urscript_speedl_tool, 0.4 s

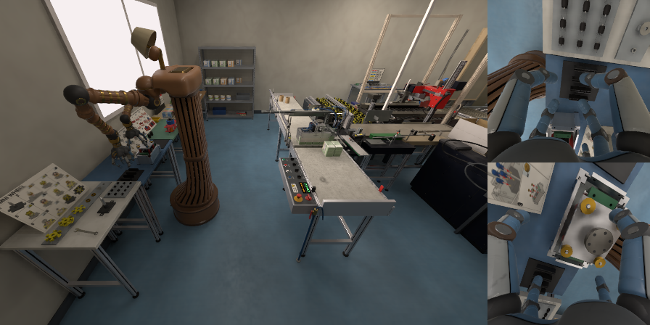R -1060 906 1592, 4 99 11, 94 0 -33, 192, tips 0 -105 179, 107 0 179, 0 107 179, -107 0 179. L -1002 906 1252, 0 100 0, -60 0 -80, 66, tips 0 42 179, 43 0 179, 0 -43 179, -43 0 179. Base. Camera 1101, 0 58 82, 100 0 0

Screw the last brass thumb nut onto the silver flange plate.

speedl(in_tool([0.004, 0.001, -0.035, 0.00, 0.00, 0.00]), a=5) # right
rq_move(45) # right
set_thumb([0.000, 0.018, 0.000]) # right
set_index([-0.042, 0.000, 0.001]) # right
set_middle([0.000, -0.039, 0.001]) # right
set_ring([0.039, 0.000, 0.001]) # right
speedl(in_tool([0.000, 0.000, 0.000, 0.00, 0.00, 0.00]), a=5) # left
rq_move(170) # left
set_thumb([0.000, 0.000, 0.000]) # left
set_index([0.000, 0.000, 0.000]) # left
set_middle([0.000, 0.000, 0.000]) # left
set_ring([0.000, 0.000, 0.000]) # left
set_base([0.000, 0.000, 0.000])
